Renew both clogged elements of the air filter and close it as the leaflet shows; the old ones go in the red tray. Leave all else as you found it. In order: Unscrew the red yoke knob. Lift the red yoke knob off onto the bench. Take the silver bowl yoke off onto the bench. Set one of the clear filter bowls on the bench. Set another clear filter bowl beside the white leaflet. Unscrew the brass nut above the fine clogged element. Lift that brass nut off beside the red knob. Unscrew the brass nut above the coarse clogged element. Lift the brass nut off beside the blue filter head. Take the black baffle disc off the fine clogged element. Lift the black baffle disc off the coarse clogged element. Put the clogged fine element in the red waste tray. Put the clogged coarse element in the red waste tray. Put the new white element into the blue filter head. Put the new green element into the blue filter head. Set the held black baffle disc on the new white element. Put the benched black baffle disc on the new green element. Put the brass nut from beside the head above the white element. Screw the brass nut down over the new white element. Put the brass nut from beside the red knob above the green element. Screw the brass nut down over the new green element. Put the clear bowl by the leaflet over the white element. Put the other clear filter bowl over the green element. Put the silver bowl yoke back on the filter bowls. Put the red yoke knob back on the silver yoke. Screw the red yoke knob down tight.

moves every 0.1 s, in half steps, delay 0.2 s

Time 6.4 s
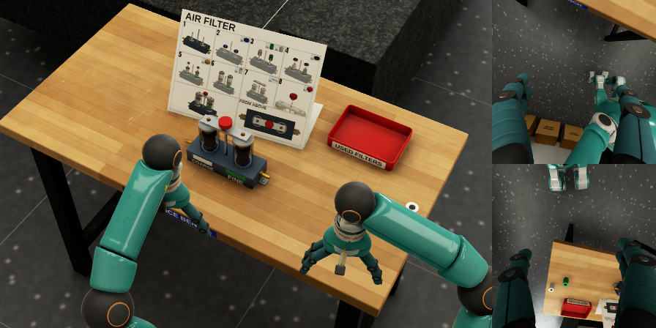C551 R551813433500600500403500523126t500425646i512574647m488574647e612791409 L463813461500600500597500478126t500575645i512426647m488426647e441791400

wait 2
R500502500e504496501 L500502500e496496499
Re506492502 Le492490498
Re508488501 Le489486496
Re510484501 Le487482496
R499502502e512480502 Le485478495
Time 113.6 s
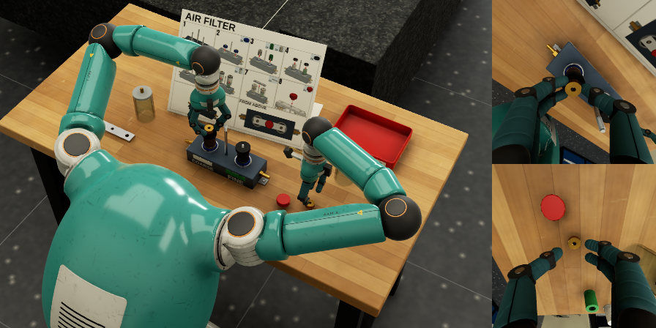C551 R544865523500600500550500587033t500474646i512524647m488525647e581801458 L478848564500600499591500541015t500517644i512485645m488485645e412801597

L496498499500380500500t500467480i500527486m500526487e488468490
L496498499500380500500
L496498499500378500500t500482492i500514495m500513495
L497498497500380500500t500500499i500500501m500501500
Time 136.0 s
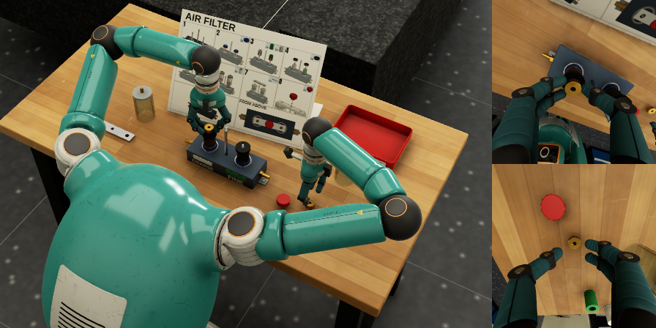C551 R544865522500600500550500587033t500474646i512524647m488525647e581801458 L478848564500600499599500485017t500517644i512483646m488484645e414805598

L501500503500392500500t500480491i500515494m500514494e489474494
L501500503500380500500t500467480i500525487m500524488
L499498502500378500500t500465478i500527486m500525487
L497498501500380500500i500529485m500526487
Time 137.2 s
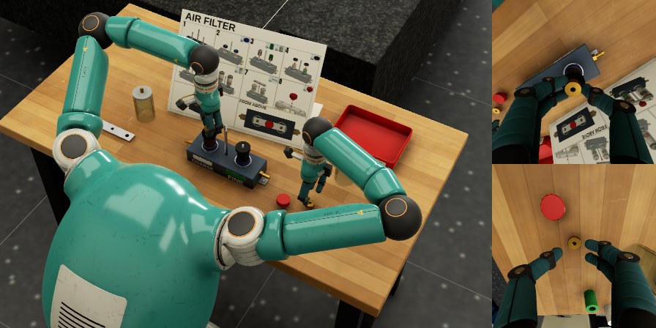C551 R544865523500600500550500587033t500474646i512524647m488525647e581801458 L478848564501600500452501588019t500519644i512483646m488484646e409792594

Lt500506501m500492501
Li500496501m500493501
L500500500500528500500m500496501
L502500501500574500500
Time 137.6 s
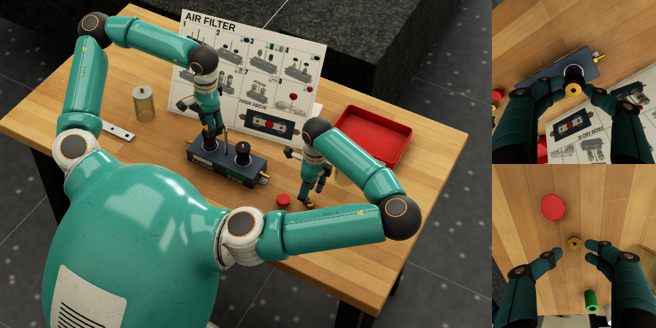C551 R544865522500600500550500587033t500474646i512524647m488525647e581801458 L478847564501600500451501587030t500524645i512477646m488477646e409792594

L502502501502608501500i500499500
L502502501500620500500e508522507
L502500501500620500500
L502498501500620500500
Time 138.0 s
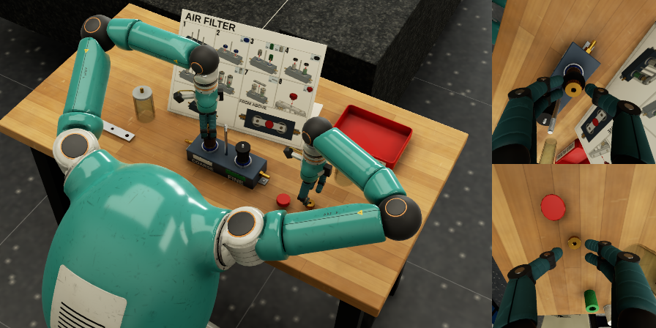C551 R544865522500600500550500587033t500474646i512524647m488525647e581801458 L478848564501600500518500598033t500525645i512476646m488475646e410796596

L503498499500620500500
L501500498500622500500e511522506
L501502498500622500500t500493500i500508500m500508500
L501502498500622500500t500497500i500503500m500503500
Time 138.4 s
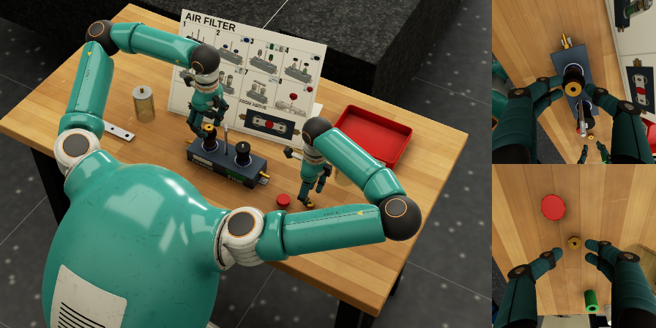C551 R544865522500600500550500587033t500474646i512524647m488525647e581801458 L478847564500600499588500548033t500525645i512476646m488475646e412801597

L501500498500592500500t500484495i500512497m500512497
L500500500500546500500t500496500i500505500m500505500
L500500500500486500500
L500500500500426500500t500494499i500504499m500504499e493480496
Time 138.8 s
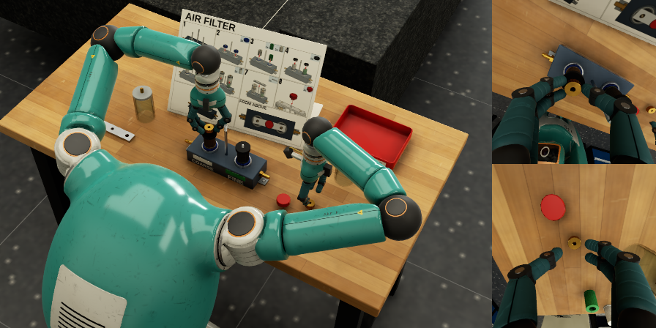C551 R544865522500600500550500587033t500474646i512524647m488525647e581801458 L478847564500600499599500485017t500517644i512483646m488483645e414806598

L499500502500390500500t500479490i500516493m500515493
L499498502500380500500t500474486i500519491m500519491
L497498501500380500500t500472484i500521490m500520491
L497496501500380500500t500470482i500524489m500522490e488470492
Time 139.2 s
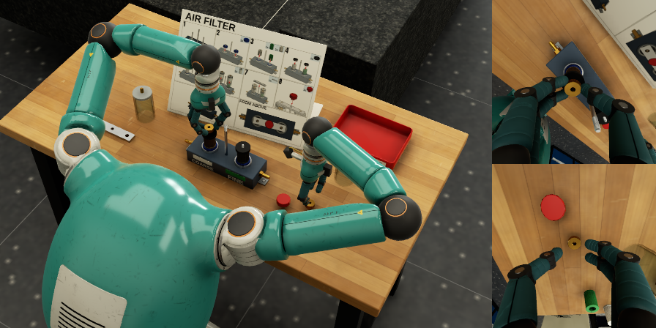C551 R544865522500600500550500587033t500474646i512524647m488525647e581801458 L478848564500600499586500551014t500516644i512484646m488485645e412801597

L496496501500380500500t500467479i500526487m500524488
L496496501500378500500
L496494499500378500500
L495494496500380500500i500527486
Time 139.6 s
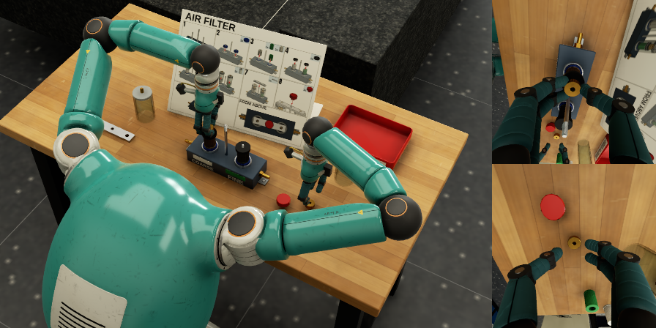C551 R544865523500600500550500587033t500474646i512524647m488525647e581801458 L478848564501600499515500599013t500515644i512484645m488486645e410796596

L495492496500406500500e493474489
L497486497500454500500e494480492
L497484497e495486494
Lt500470482i500526487m500522489e499494497
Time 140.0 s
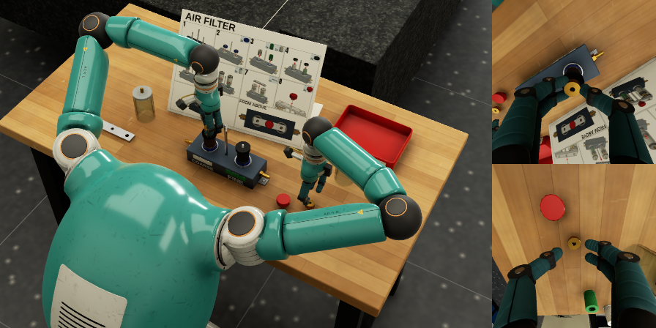C551 R544865523500600500550500587033t500474646i512524647m488525647e581801458 L478847564501600500452500588013t500515643i512484645m488486645e409792594

L500500500500500500500t500474485i500524489m500520491
hold
hold
R485492508t500493500i500508500m500508500 L495488503500524500500t500478489i500519492m500516493
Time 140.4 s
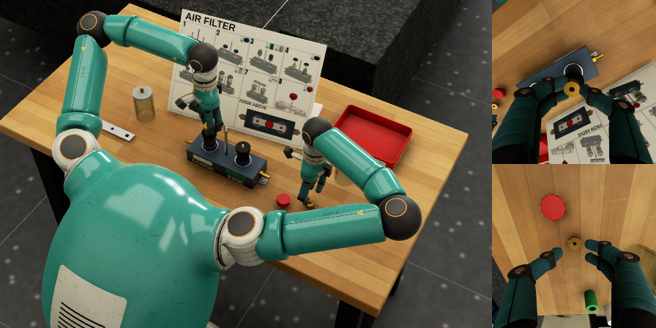C551 R544865523500600500550500587033t500474646i512524647m488525647e581801458 L477846564501600500451500587013t500515643i512484646m488486645e408791593

R469484519t500490500i500511500m500511500 L487480508500550500500t500483493i500515494m500512496
R447472536e492478565 L468490521500566500500t500486494i500513495m500509496
R430462549m500505500 L445510533500574500500t500488495i500512495m500509496
R417456556 L430528543500580500500i500513495
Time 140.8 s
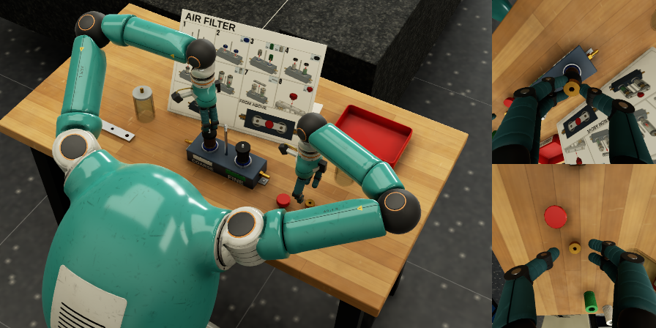C551 R538862526500600500550500587050t500466646i512533647m488533647e580799465 L474843566501600500480500598014t500515643i512483646m488485646e405792594

R410454558 L422540547500580500500t500489495i500512495m500508497
R410452558 L425556544500572500500t500490496i500511496m500507498
R412454558e449462595 L434568538502560501500i500510496m500506498e420536496
R416462560e443464589 L451580529502536501500t500490496e441532494
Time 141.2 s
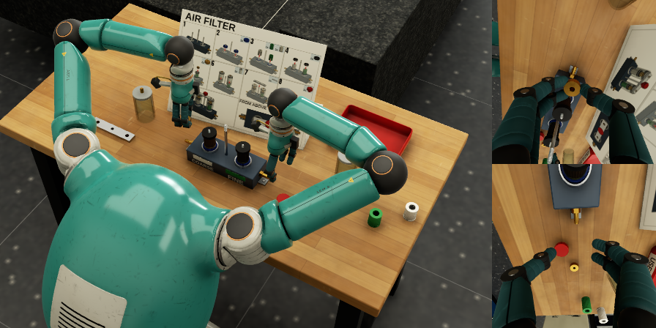C551 R519852538501600500550500587054t500464646i512535647m488535647e573792487 L458852575501600499536500593015t500516644i512483646m488485645e386802596

R421472557e443474581 L468584521t500491497i500509497m500505498e459532496
R441498542 L482576511
R463518524t500505500i500496500m500496500 L494558505
R484526510t500513500i500488500m500488500 L499540502
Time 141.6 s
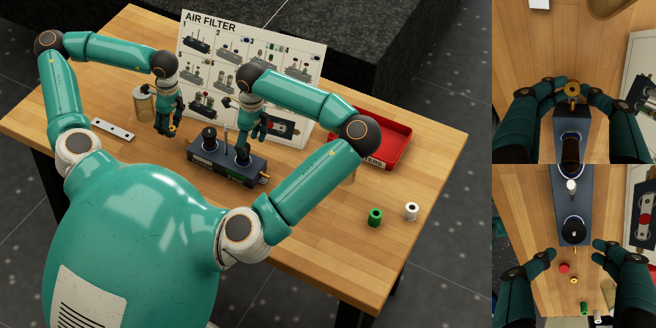C551 R502847549501600500550500587054t500464646i512535647m488535647e562787504 L450869580501600499550500586015t500516644i512483646m488485645e377808595

R495524503i500488500m500488500 L502526501t500493498i500506498m500504499
Rt500505500i500492500m500492500 L500514500t500498499i500502499m500501499
R500504500t500503498i500498499m500499499 Lt500501500i500499500m500499500
R500502500t500508497i500496498m500496498 Lt500502500i500498500m500498500
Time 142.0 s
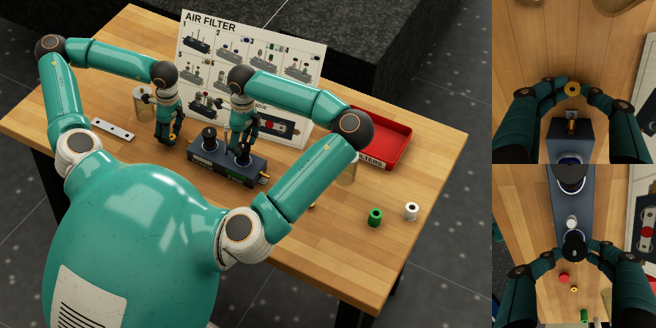C551 R500851551500600500550500587034t500474646i512525647m488525647e561789507 L450875580501600500550500587016t500517644i512483646m488485645e377812596

Rt500514495i500492497m500493497 Lt500503500i500497500m500497500
Rm500492498 Lt500504500i500496500m500496500
Rt500513496i500491498m500491498 Lt500505500i500495500m500494500
Lt500505501m500495501
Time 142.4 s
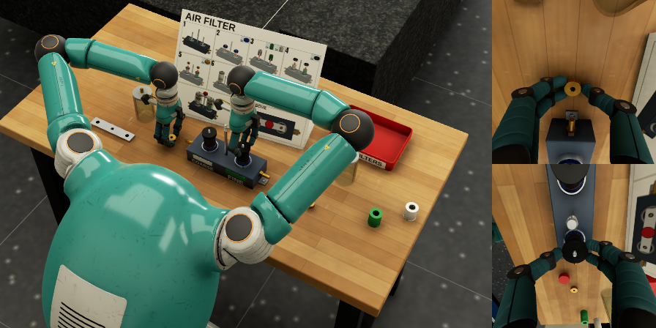C551 R500851551500600500550500587032t500475645i512525646m488525646e561789507 L450875580501600500550500587022t500520645i512480646m488482645e377811596

Lm500496501
Li500499501
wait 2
R500498500 Li500499500
R500490500 L502492501
R500480500 L502480501
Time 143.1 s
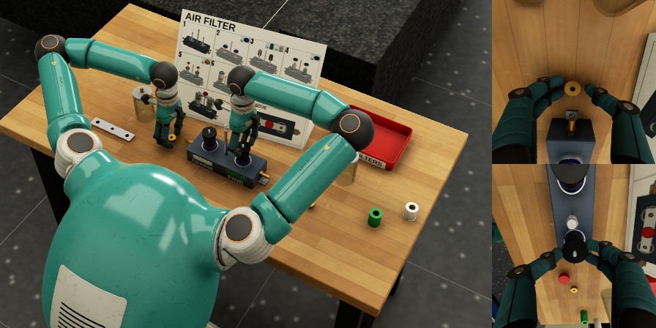C551 R500851551500600500550500587032t500475645i512525646m488524646e561789507 L450875580501600500550500587032t500525645i512476647m488476646e377811596

R498476499 L500466500
R498478499 L500460500
R500486500 L500466500m500499500
L500476500
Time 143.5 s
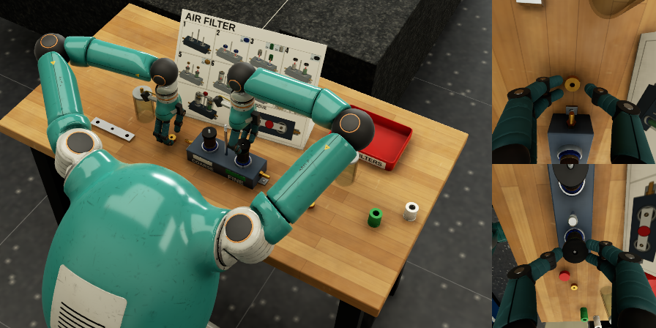C551 R500847551500600500550500587032t500476645i512525646m488524646e560787506 L450870580501600500550500587032t500525645i512475647m488476646e377809595

L500486500
hold
hold
hold
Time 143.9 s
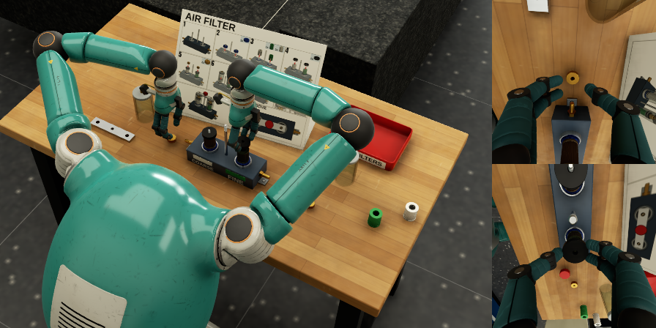C551 R500846551500600500550500587032t500476645i512525646m488524646e560787506 L450865580501600500550500587033t500525645i512475647m488475646e377808595

R508490501 L513492493t500509500i500492500m500492500
R523482501 L526480485t500511500i500490500m500490500
R551496499 L544464472i500491500m500491500e556480509
R578518499 L560452464e573470508
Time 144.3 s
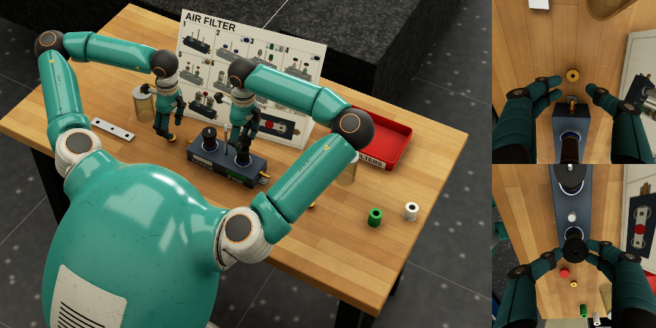C551 R502844551500600500550500587032t500476645i512525646m488524646e561787505 L453863579501600500550500587044t500531646i512470647m488470647e380807596

R597536499 L573444456
R603546499e544534447 L576442453
R605548500e538530447 L571450455
R602550501e532530453 L560464462
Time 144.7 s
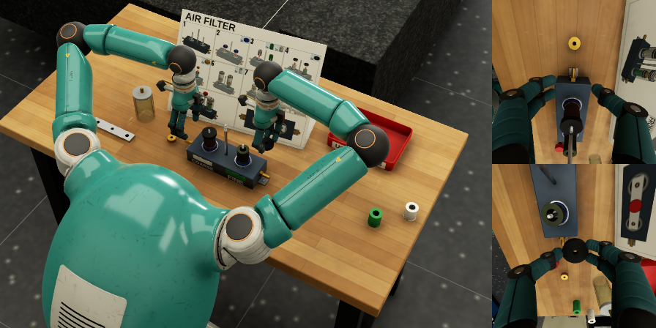C551 R521851551500600500550500587032t500476645i512525646m488524646e570793495 L468852570501600500550500587053t500536645i512465647m488466646e398801597

R592560502 L542488473
R573572502 L524512484t500496500i500504500m500504500
R546572502t500508498i500493498m500494499 L510524495t500488500i500512500m500512500
R521562500 L502522501t500488500i500512500
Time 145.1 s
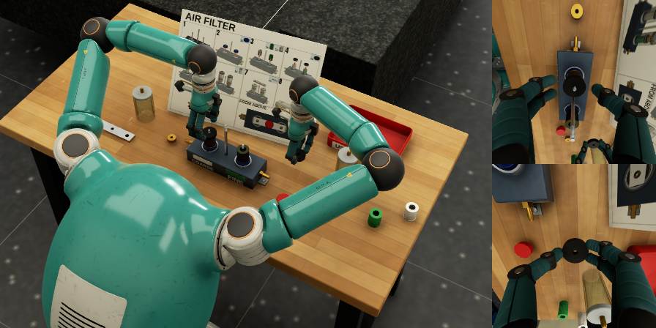C551 R541864551500600500550500587032t500476645i512525646m488524646e577800486 L477849564500600500550500587052t500535646i512466647m488466646e410798596

R506546500 L499512502t500492500i500508500m500508500
R500532500t500506499i500495499m500495499 L500504500t500497499i500502499m500501499
R499516502t500502500i500498500m500499500 Lt500493497i500504498m500504498
Rt500499500i500501500m500501500 Lt500488495i500507497m500508497
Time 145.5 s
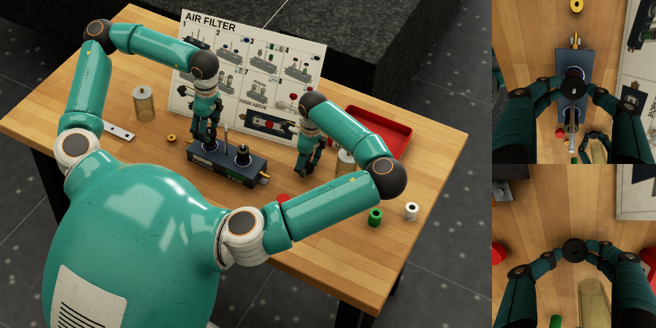C551 R543874552500600500550500587033t500475645i512525646m488525646e578805486 L478851564501600500550500587034t500527646i512475647m488475647e410800597

Rt500498500i500502500m500502500 Lt500488496i500507498m500508498
R500500500t500497500i500504500m500504500 Lt500487496i500508498m500509498
Rt500496500i500505500m500505500 Lt500488497
Rt500491500i500507500m500508500
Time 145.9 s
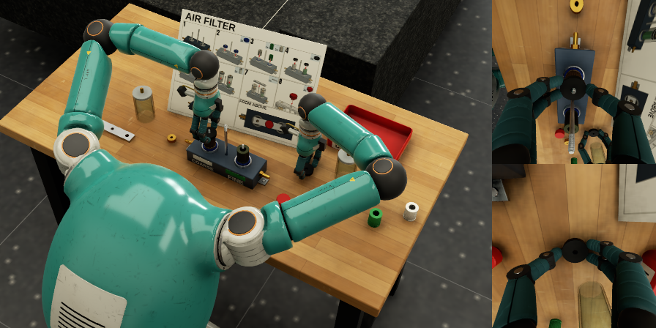C551 R543875552500600500550500587037t500473646i512527646m488527646e578805486 L478852564501600500550500587032t500525645i512476646m488476646e410800597

Rt500491500i500506500
Rt500494500
Rt500498500
hold
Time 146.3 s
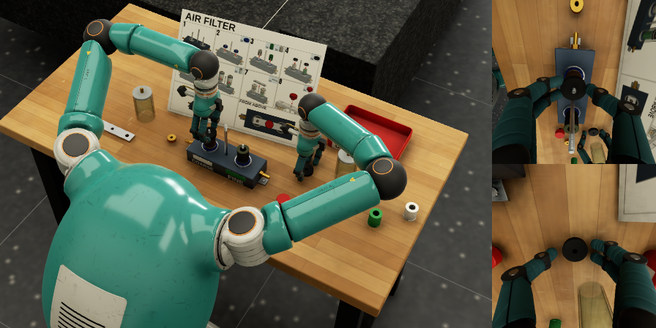C551 R543875552500600500550500587053t500464646i512534646m488534646e578805486 L478852564501600500550500587032t500525645i512477646m488476646e410800597

L500490500
R500498500 L500482500
R500484500 L500476500t500490497i500506499m500507499
R500468500 L500478500t500492498i500504499m500506499
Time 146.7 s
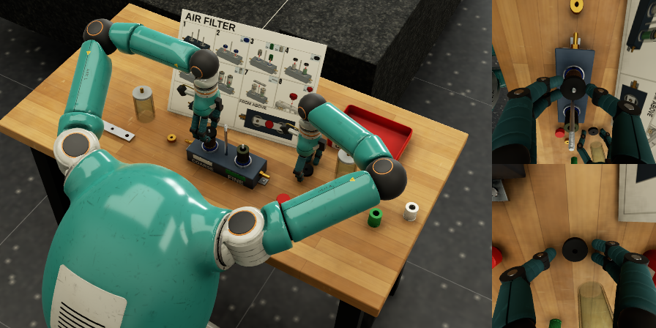C551 R543875552500600500550500587054t500464646i512535646m488534646e578805486 L478850564501600500550500587032t500525645i512477646m488476646e410799596

R500462500 L500486500
R500464500 L500494500i500505499
R502478501e497486497
L500500500
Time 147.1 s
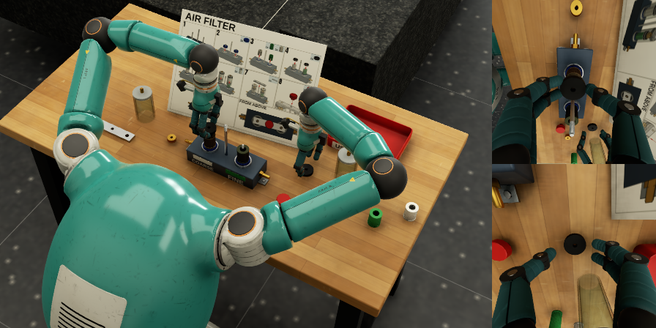C551 R543867552500600500550499587054t500464646i512535646m488534646e578803486 L478847564501600500550500587033t500525645i512476646m488475646e410797596

hold
R500500500
R498498499 L498498499
R484492499t500504500i500497500m500497500 L492490504
R466484500t500502500i500499500m500499500 L481482509
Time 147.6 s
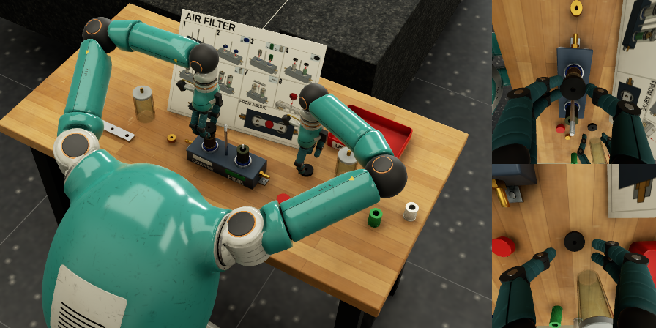C551 R544867552500600500550500587054t500464646i512535646m488534646e577801485 L477846564501600500550500587033t500525645i512476646m488475646e410797596

R441474502t500505499i500496500m500496500 L457484518
R420464502t500500499i500499500m500500501 L433490527
R406456500t500499500i500500501m500501500 L416498534
R400452498i500501500m500501500e464462547 L407504536
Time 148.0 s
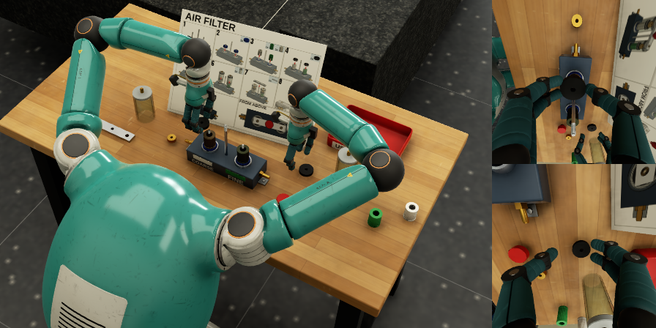C551 R532861552500600500550500587047t500468645i512532647m488532647e575799491 L469843567501600500550500587033t500525645i512476646m488475646e400797596

R398452497e457458549 L403510536499500502500
R402454498 L404512537
R416464501 L409512534e394506464
R434478502 L418510529
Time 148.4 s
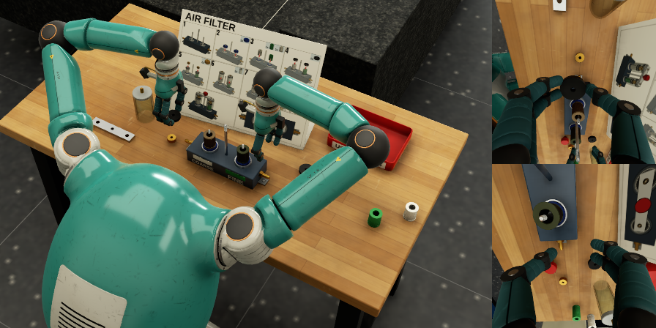C551 R510851551501600500550499587050t500466645i512533647m488533647e566791501 L448845575501600500550500587033t500525645i512476646m488475646e377800593

R458506501 L439508521
R479530500t500504500i500496500m500496500 L459506516
R494536498t500512500i500488500m500488500 L482502511
R501528498t500512500i500488500m500488500
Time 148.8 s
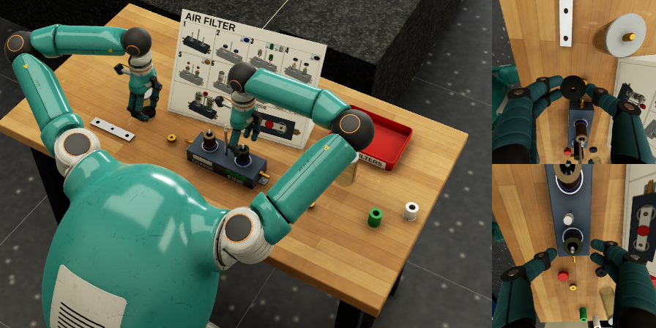C551 R500851551501600500550500587049t500466645i512532647m488533647e561789507 L434847580501600499550500587033t500525645i512476646m488475646e361801585

R500514500t500512500i500488500m500488500 L500500500
R500506500t500502499i500498499m500498499
Rt500506498i500496498m500495498
R502498501t500510496i500493497m500493497
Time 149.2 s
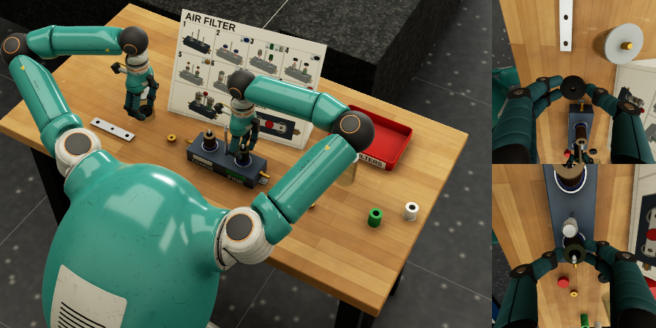C551 R500855551500600500550500587026t500478646i512521647m488521647e561791508 L434847580500600500550500587033t500525645i512476646m488475646e360801585

R500486500t500512496i500491498m500491498
R498470499m500492498
R498450499m500492498
R498438499t500511496i500491497m500491497e489468488
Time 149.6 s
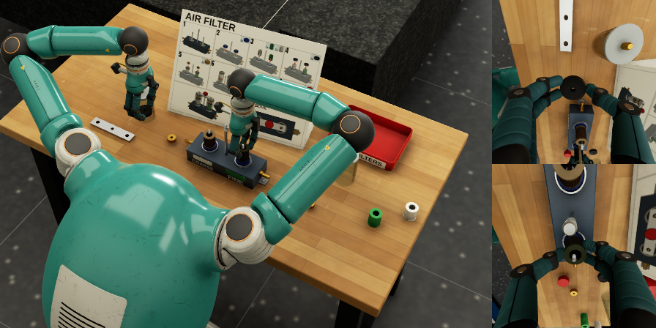C551 R500852551500600500550500587023t500480644i512520646m488520646e561790507 L434847580500600500550500587033t500525645i512476646m488475646e360801585

R498444499
R498460499
R500480500
hold
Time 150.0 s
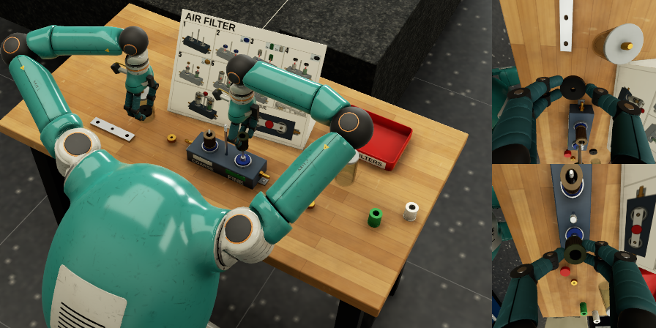C551 R500841551500600500550500587023t500480644i512519646m488519646e559785505 L434847580500600500550500587033t500525645i512476646m488475646e360801585

hold
R514490502
R529480507
R560486515
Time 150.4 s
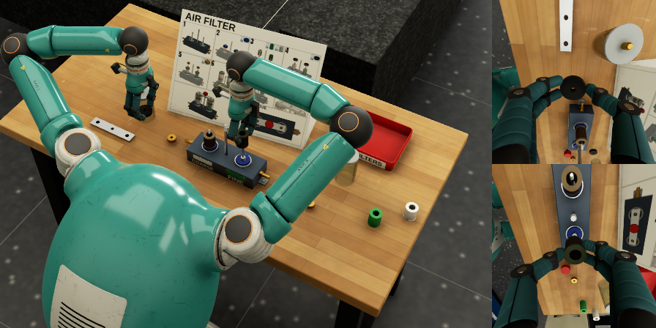C551 R501840551500600500550500587023t500480644i512519646m488519646e560784505 L434847580500600500550500587033t500525645i512476646m488475646e360801585

R588500521
R605510527
R611516529e531524468
R612520531e528524471
